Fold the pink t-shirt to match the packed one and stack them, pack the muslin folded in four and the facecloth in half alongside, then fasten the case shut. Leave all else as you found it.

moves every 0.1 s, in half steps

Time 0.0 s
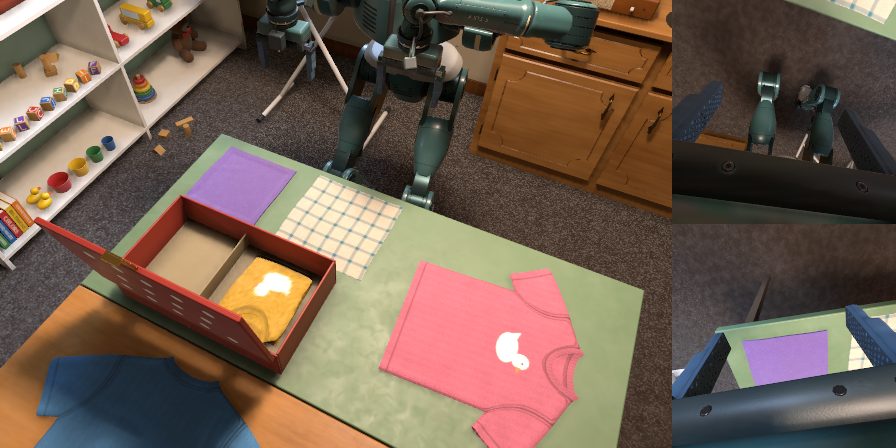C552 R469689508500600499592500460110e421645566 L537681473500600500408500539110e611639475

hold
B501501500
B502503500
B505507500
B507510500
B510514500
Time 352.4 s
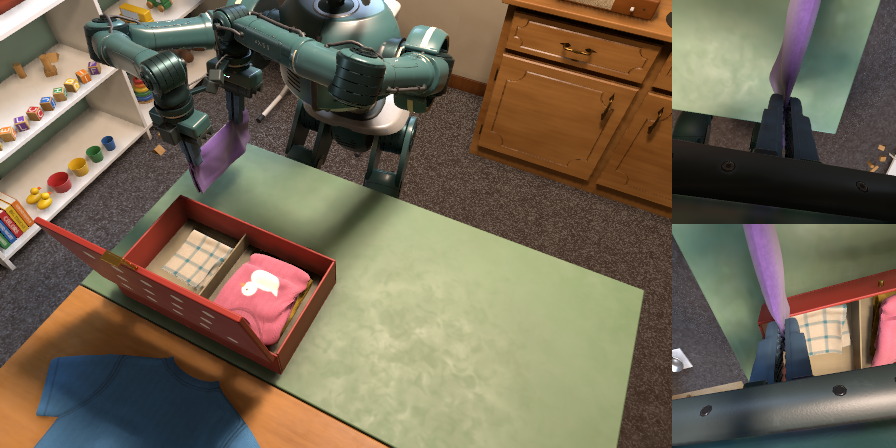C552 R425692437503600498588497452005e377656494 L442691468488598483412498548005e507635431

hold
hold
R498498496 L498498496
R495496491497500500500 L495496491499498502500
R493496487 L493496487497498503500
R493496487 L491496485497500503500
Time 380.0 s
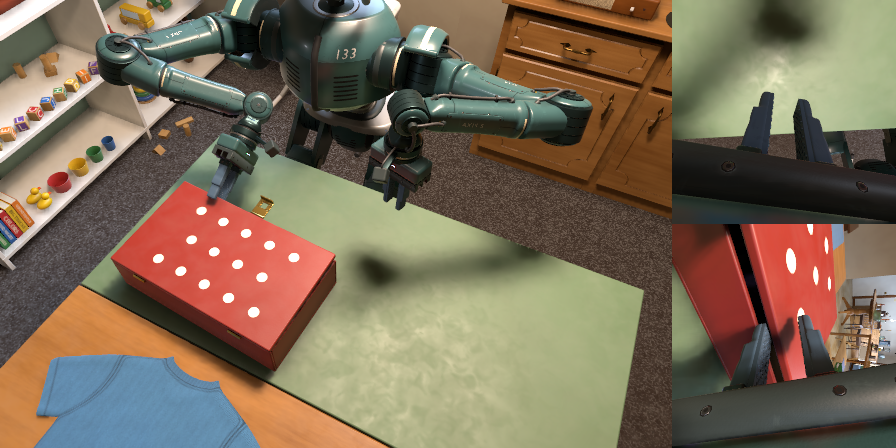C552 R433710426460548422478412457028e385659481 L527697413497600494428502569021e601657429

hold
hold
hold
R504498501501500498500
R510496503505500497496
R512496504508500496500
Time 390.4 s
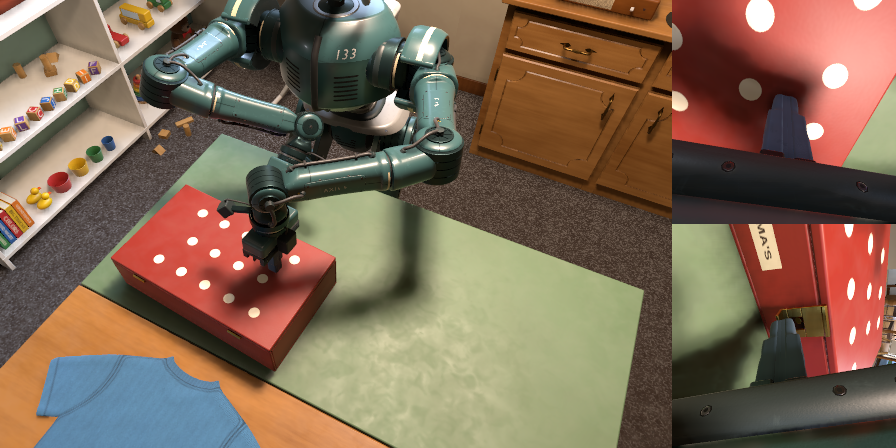C552 R460721421459560431469420448000e413658460 L468712385496600494551507586000e542660409

R496504492489500507500e523488493
R497504495489500507500e521490493
R497504495491500505500e522486495
R498504496492500504500e524484496
R498502496493500505500
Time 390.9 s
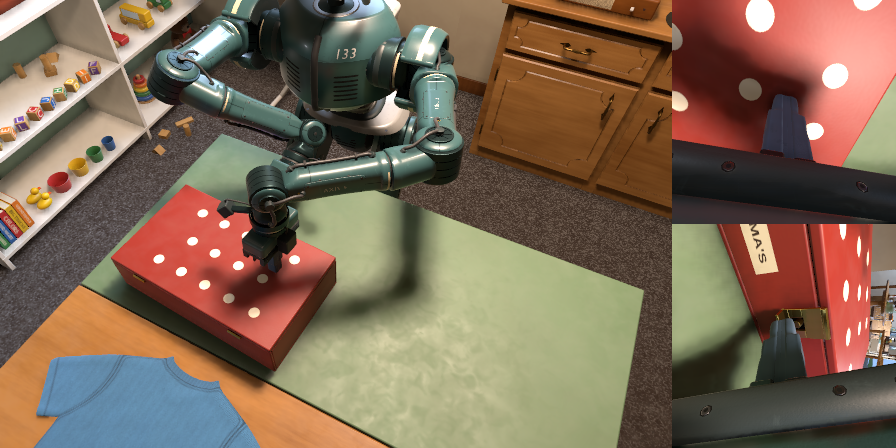C552 R459722420456551426473414456000e420654458 L468712385497600494551507586000e542660409

R498502496493500505500
R497502495495500503500
R497502497496500502500
R498502499496500502500
hold
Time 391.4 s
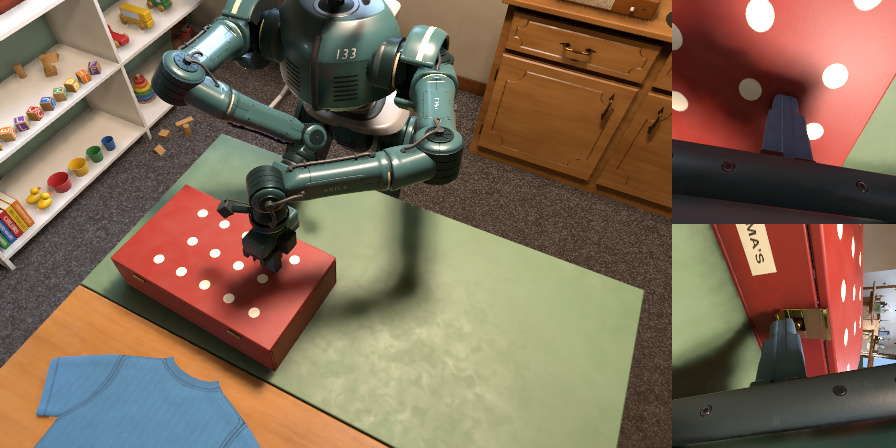C552 R459723419455546424476411461000e422655458 L468712385497600494551507586000e542660409

hold
hold
R500500497499500502500
R498502496496500502500
hold
R497504497 L500506500500500500500
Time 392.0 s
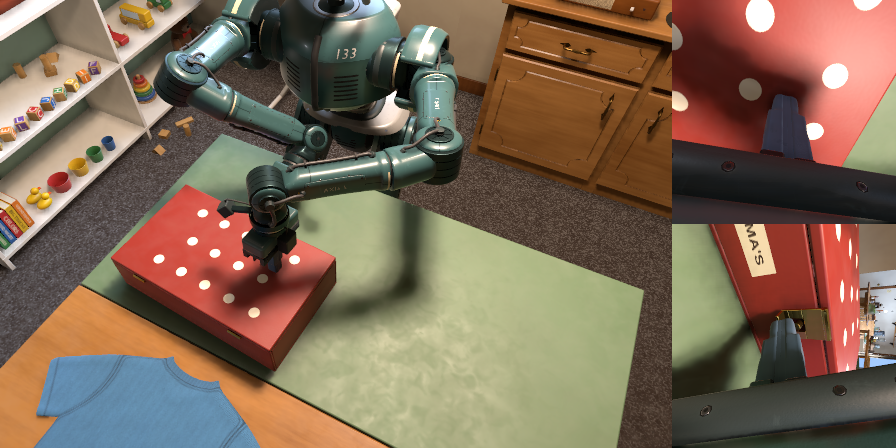C552 R459723419454544423477410463000e423655457 L468712385496600494551507586000e542660409

R497506495
hold
R495506493
Re504496501
R495508493
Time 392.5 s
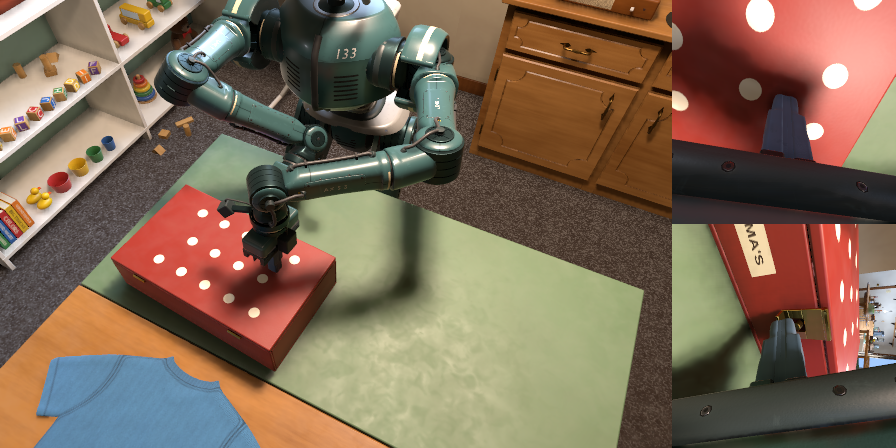C552 R459723419454543422477410463000e423655457 L468712385496600494551507586000e542660409

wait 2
R497506495
hold
R498506496
R500504497
R500504500
R502502501
R502500504
R503496505e510486500
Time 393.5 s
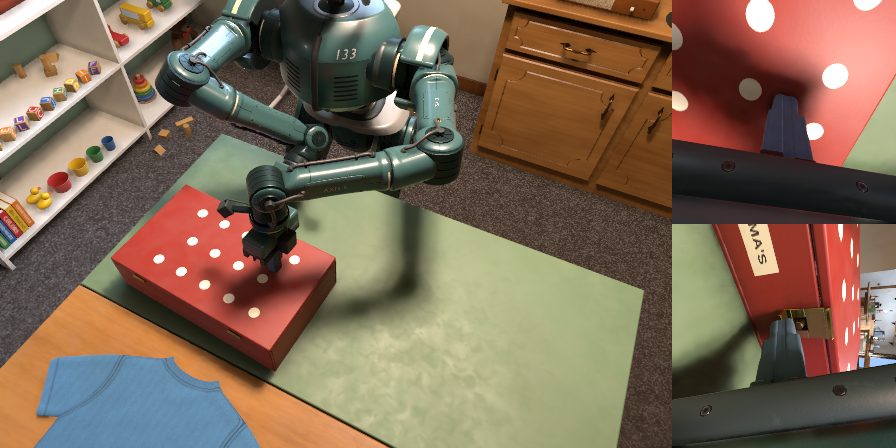C552 R459723420454544423477410462000e424654457 L468712385496600494551507586000e542660409

R505494507e520478501 L500502500
R504494508e519478502 L500500500
R505494509 L500498500
R504490511504500498510 L500494500
R503486515509500495507 L500490500
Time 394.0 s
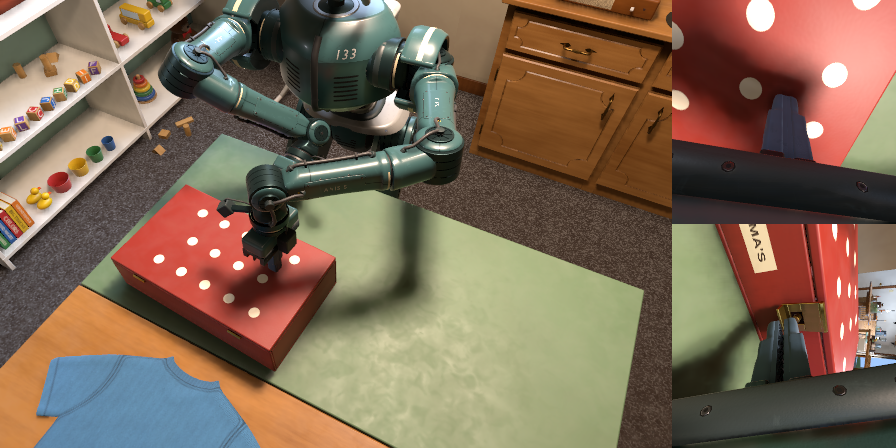C552 R460720422455546424476411461007e426650458 L468711385496600494551507586000e542660409

R498484519515500491505 L502490501
R494482523519500489500 L502488501
R489478527522500489504 L503488500
R485474529523500488500 L503486500
R481474531523500488511 L504484501500500500510
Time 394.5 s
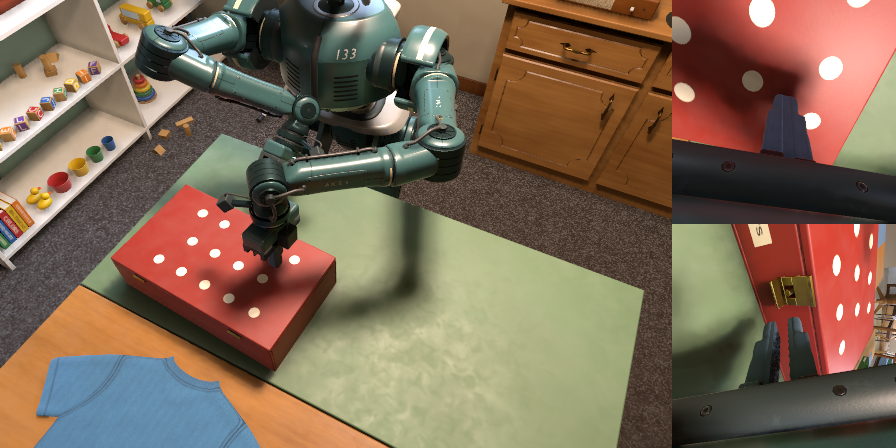C552 R458715429460564434468423445014e415644464 L469707385496600494551507586000e542658409

R477472532524500486500 L509482502500500500509e506482502
R472470534527500483513 L517480504500500500516e516482503
R466468537527500483500 L537476509
R460468537528500484512 L557472515500500500520
R457468537528500484500 L576470520
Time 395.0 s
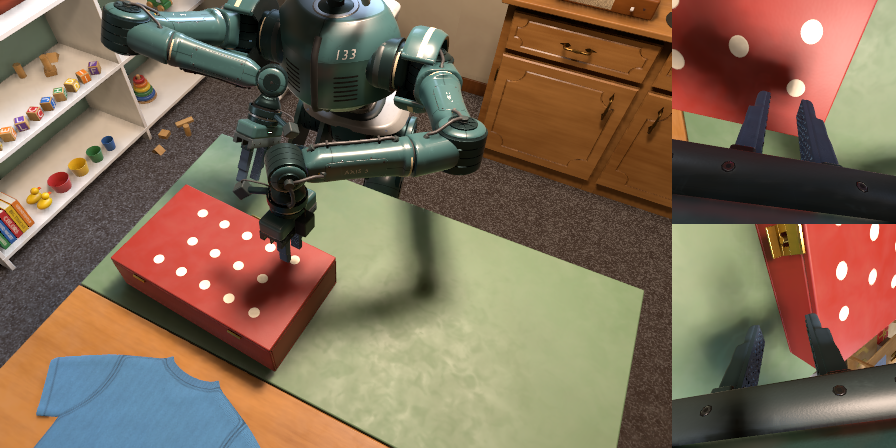C552 R449706439472583452458444428042e395640479 L479701387496600494551507586030e551654410

R457470537527502486510 L588474524500500500516
R458476536527502486500 L591476527
R462478531524500486508e454506561 L590480528501500498513
R465480528519500489500e465504554 L579486530
R469484526515500491505e472506544 L567488528501500498508
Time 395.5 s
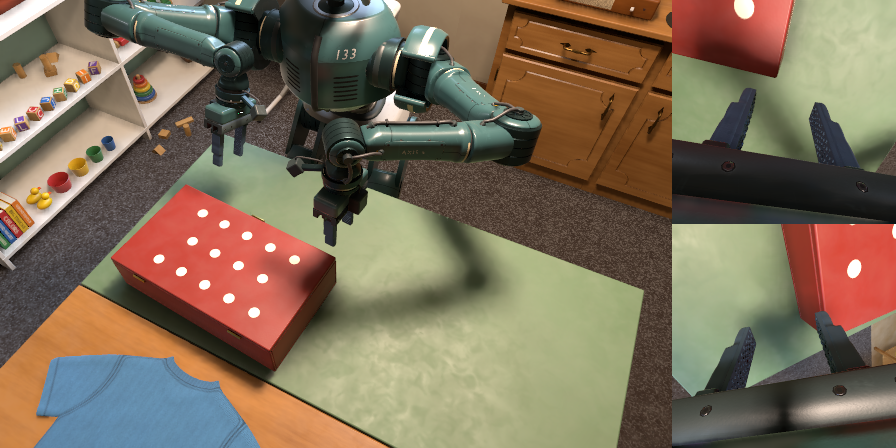C552 R438700448483594471452466419062e381642496 L501696395496600494551507586056e574654414

R473486524513500493500 L561492526
R474488523512500494505 L556494527501500498506
R477490520511500496500 L550494524
R479490517509500495504 L544494522500500500506
R480492515509500495500 L539496521
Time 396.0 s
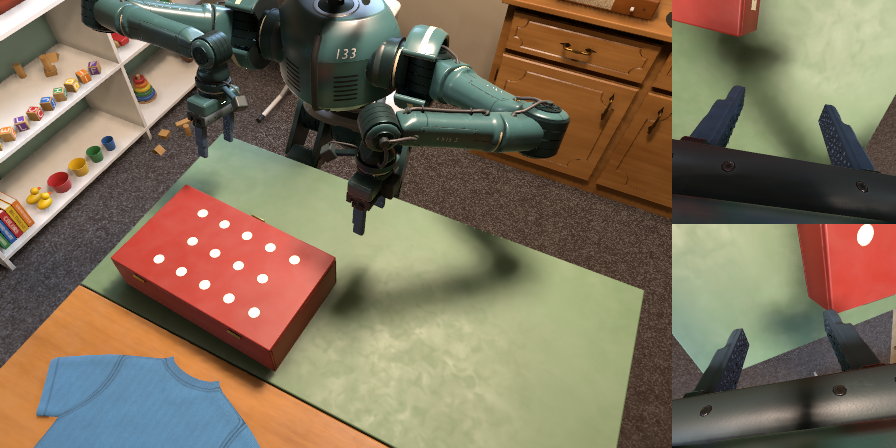C552 R432696453488597480451477416072e376644505 L515694402496600494551507586071e587655420

R483492515508502496503 L533498519500500500503
R486494512505502497500 L527498517
R486494512505500497503 L526498516501500498503
R487496510505500497500 L523500513e519498515
R488498508505500497500 L520500511
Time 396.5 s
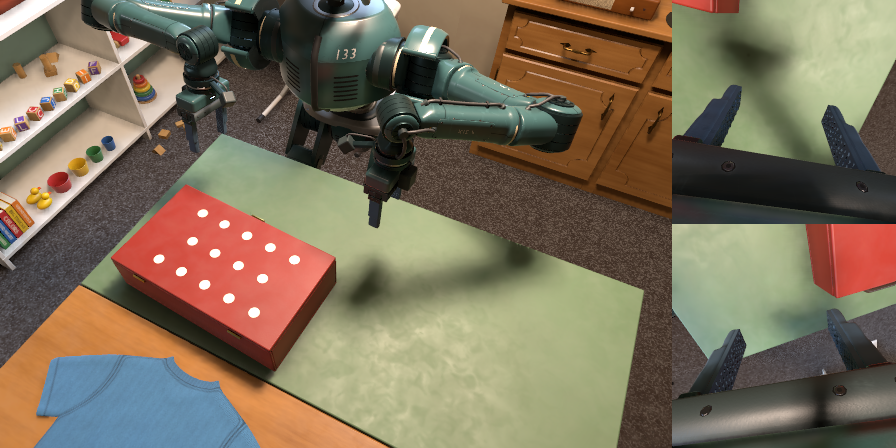C552 R428695456492599486449483415078e373646510 L522694406497600494551507586077e595657424

R489498507504500498500 L515500510
R492498507504500498500 L512498510
R496498505 L508500506
R499500502502500501503 L503500503500500500503
R498500499
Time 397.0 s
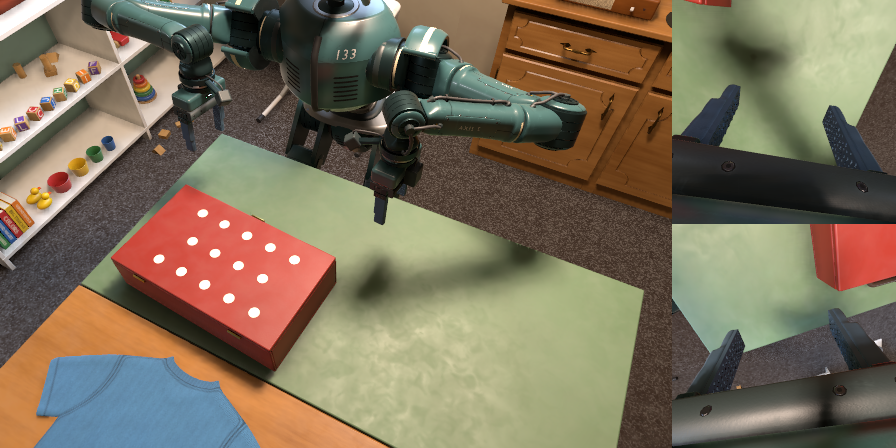C552 R427695457492599488449486415081e373647511 L525693408497600494551507586080e597657426

R498500499500500500500
R500500500
hold
hold
hold
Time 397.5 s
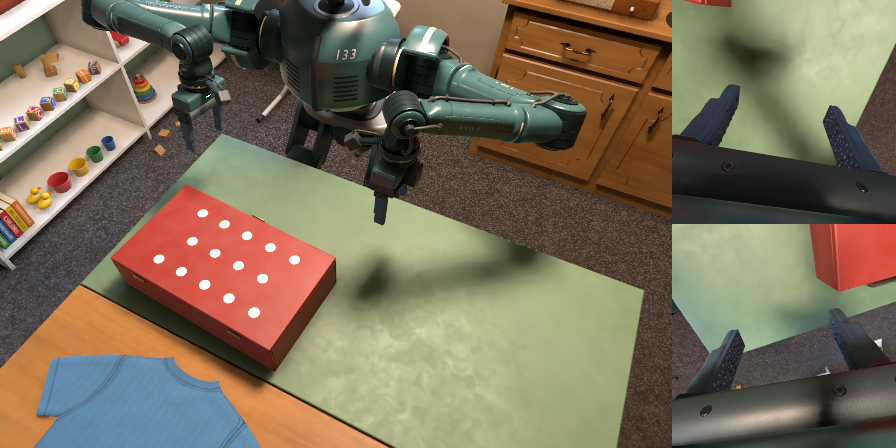C552 R426695457493599488449486415081e373647511 L525693407497600494551507586080e597657426

hold
hold
hold
hold
hold
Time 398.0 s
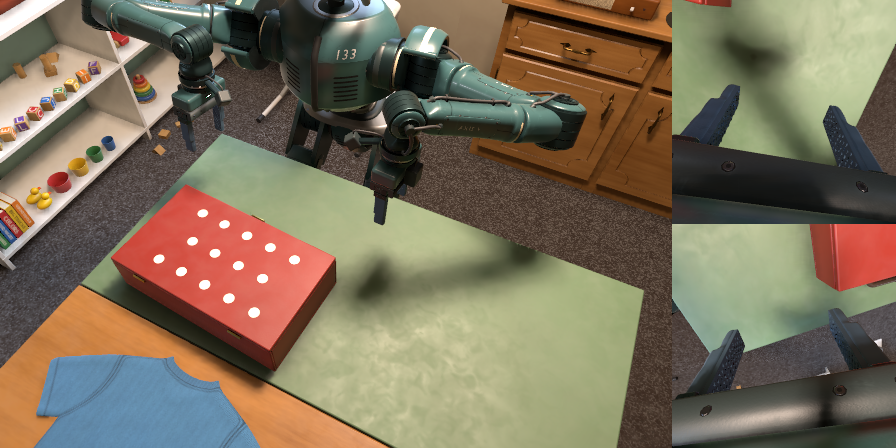C552 R426695457493599488449486415081e373647511 L525693407497600494551507586080e597657426

done
